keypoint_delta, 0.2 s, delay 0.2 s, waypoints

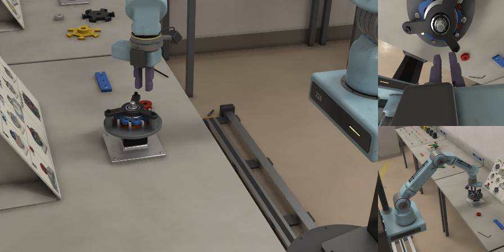R -78 605 1242, 0 100 0, -89 0 45, 15. Base. Camera 743, 1 49 87, 100 -2 0

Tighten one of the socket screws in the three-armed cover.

R496501506503499505497499490 B500500500
